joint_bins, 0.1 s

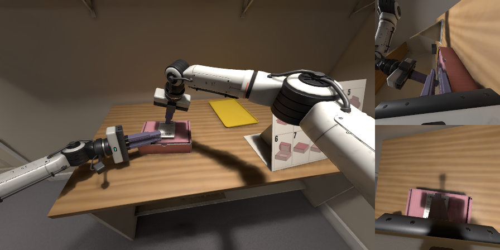R joints 96 5 -95 62 -91 69 -117, 618 47 901, 31 22 -93, -5 -97 -25, 0. L joints 53 59 -73 100 -14 28 -2, 520 84 902, 36 -92 -13, -21 5 -98, 13. Torso joints 281. Base. Head -5 40. Camera 154 -7 1260, 76 -6 -64, -8 -100 0

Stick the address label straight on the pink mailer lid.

128 128 128 128 128 128 128 0 129 127 128 126 128 130 128 30 128 128 128 128 128 128
